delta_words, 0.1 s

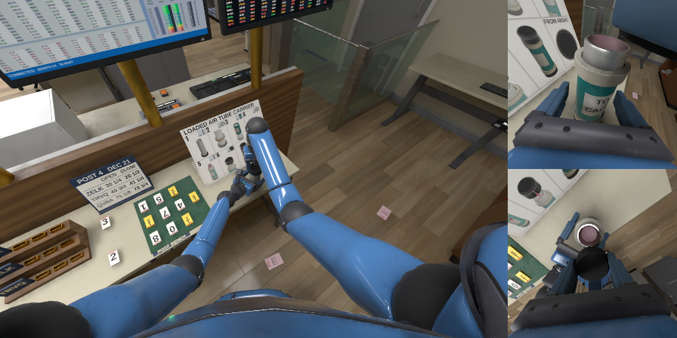R 10 667 509, 0 100 0, 99 0 14, 55. L 8 786 553, 54 34 77, 82 0 -57, 82. Base. Camera 848, 0 80 60, 100 0 0

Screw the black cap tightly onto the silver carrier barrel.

R right 0 close 10 L near 1 close 40 B500500500
